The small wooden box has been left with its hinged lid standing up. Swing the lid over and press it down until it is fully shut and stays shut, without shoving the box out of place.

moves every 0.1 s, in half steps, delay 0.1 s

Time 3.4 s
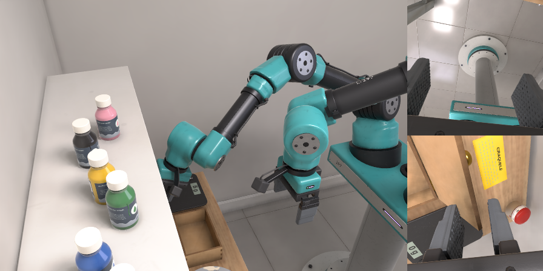C535 R467681432460591489413459474030 L548648393501600501471500596094

R530514502498500502500
R541504509498500504500
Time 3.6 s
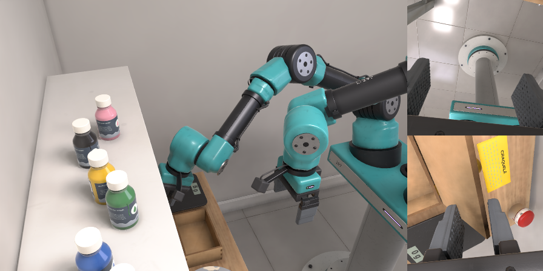C535 R469684432460591489413458475030 L548648393501600501471500596094

R553502516498500506500
R560506517498500506500
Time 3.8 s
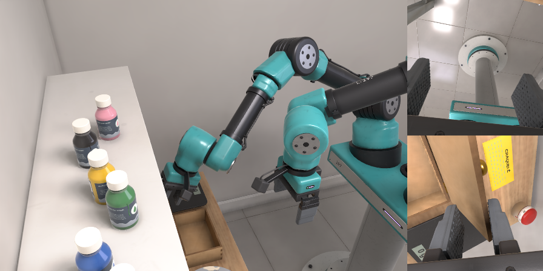C535 R474684433458590489414456475030 L548648393501600501471500596094

R560512517497500508500
R553522516497500510500
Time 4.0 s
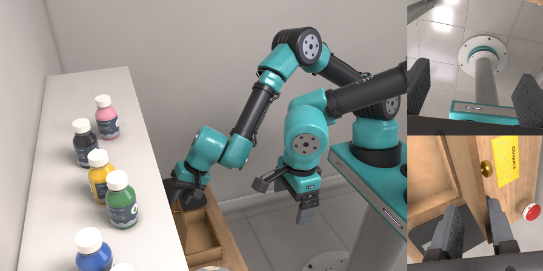C535 R480684435455589488415454475030 L548648393501600501471500596094

R549532516497500510500
R545540516495500510500
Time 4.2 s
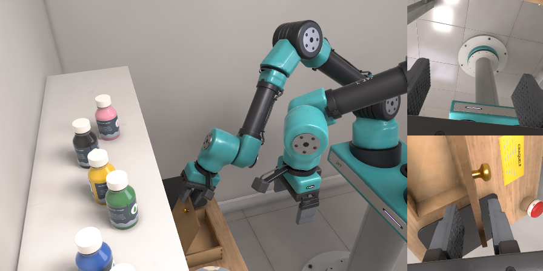C535 R486687436451586487417450476030 L548648393501600501471500596094

R541550515495500512500
R537558511495498512500
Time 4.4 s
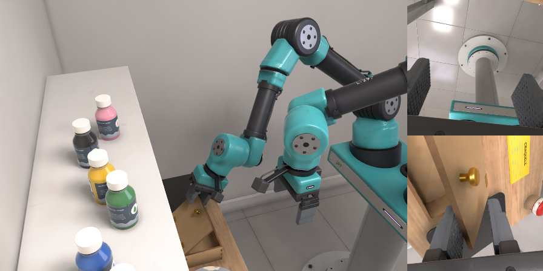C535 R491692438448584486419446477030 L548648393501600501471500596094

R531558508497498510500
R523546508496500506500
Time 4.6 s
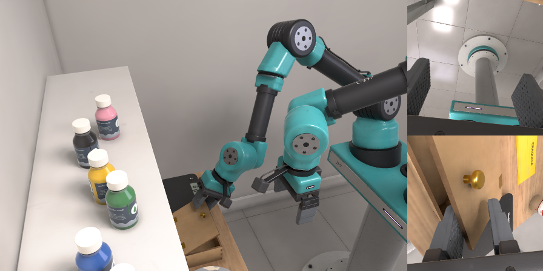C535 R495698439444582485422442477030 L548648393501600501471500596094

R516534505
R517528507
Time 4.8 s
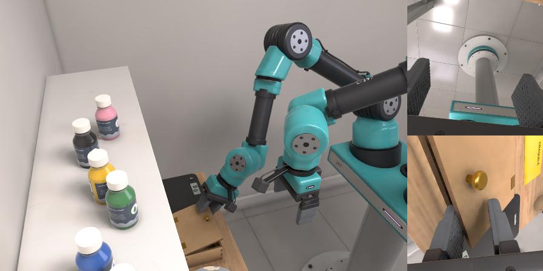C535 R498703440443580484423440478030 L548648393501600501471500596094

R519524507
R519524507
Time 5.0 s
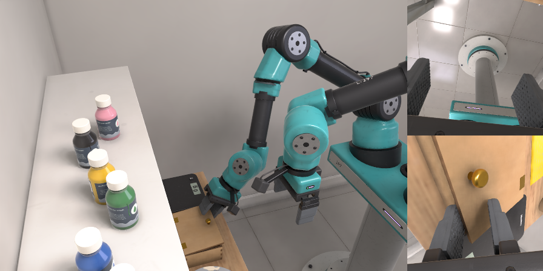C535 R500706440442580484423440478030 L548648393501600501471500596094

R514522503
R506520502
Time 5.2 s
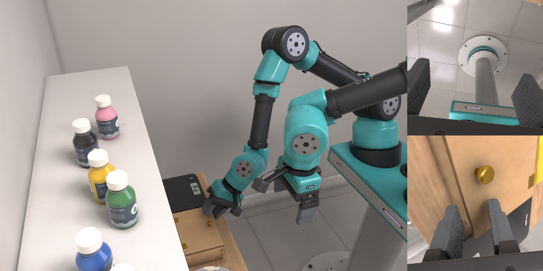C535 R502708441443580484423440478030 L548648393501600501471500596094

R502516500
R500512500
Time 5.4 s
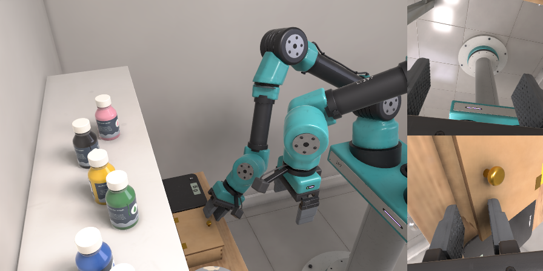C535 R502710441443580484423440478030 L548648393501600501471500596094

hold
hold
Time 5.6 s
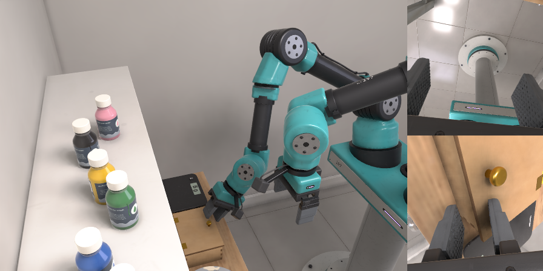C535 R502710441442580484423440478031 L548648393501600501471500596094

R502486502500500498540
R506462506500500498540
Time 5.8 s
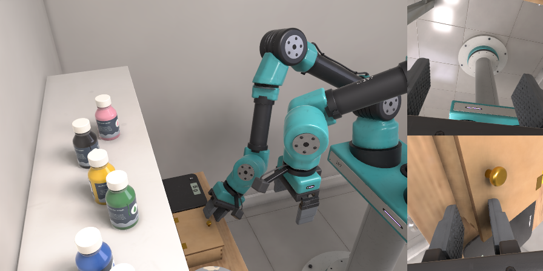C535 R502710441442580484423440478032 L548648393501600501471500596094

R517434507500500500540
R529420508502500500540
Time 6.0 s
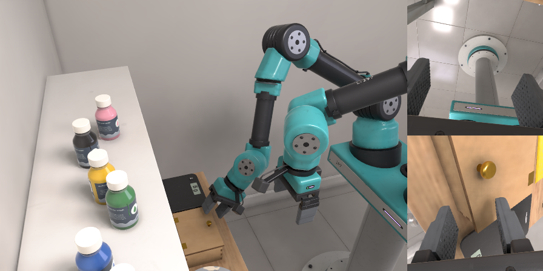C535 R503705442442580484423440478050 L548648393501600501471500596094

R539418511500500500540
R543428513
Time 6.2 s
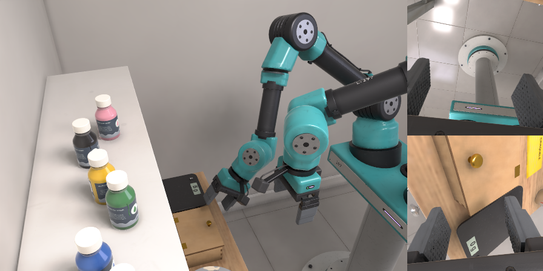C535 R507695442442580484423440478068 L548648393501600501471500596094

R537448509
R525466506
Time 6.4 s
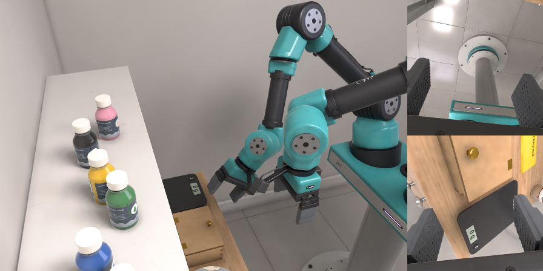C535 R512688444442580484423440478086 L548648393501600501471500596094

R512484505
hold
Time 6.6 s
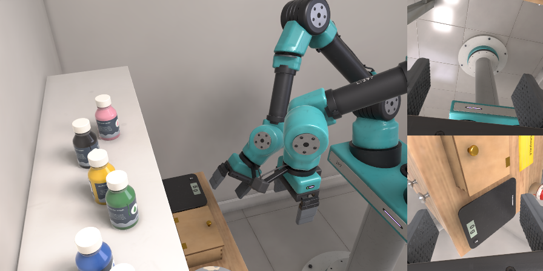C535 R514685444442580484423440478094 L548648393501600501471500596094

hold
hold
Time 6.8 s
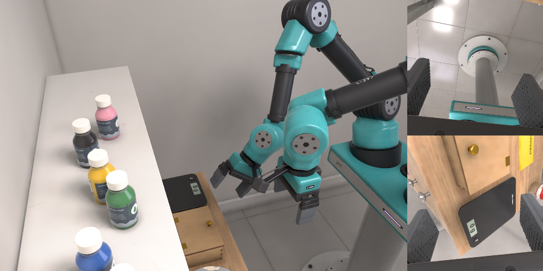C535 R514685445442580484423440478094 L548648393501600501471500596094

hold
hold
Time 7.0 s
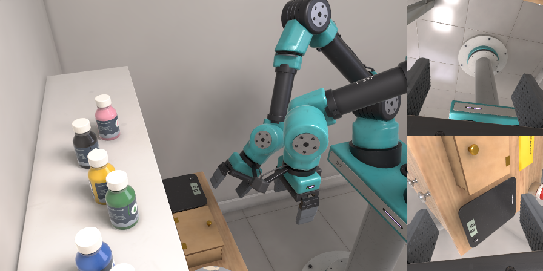C535 R514685445442580484423440478094 L548648393501600501471500596094

hold
hold
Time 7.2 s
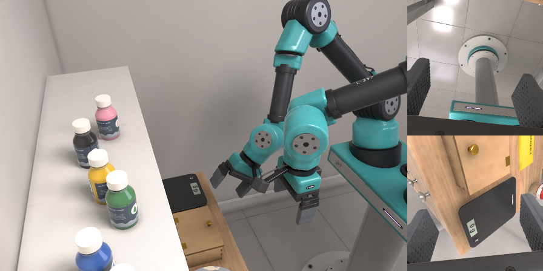C535 R514685445442580484423440478094 L548648393501600501471500596094

hold
hold
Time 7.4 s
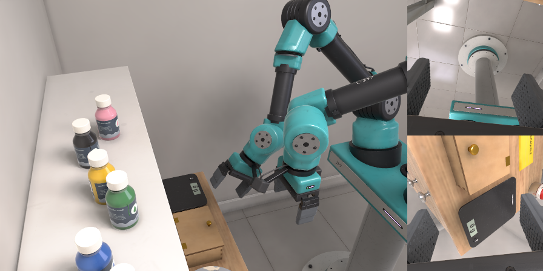C535 R514685445442580484423440478094 L548648393501600501471500596094

done
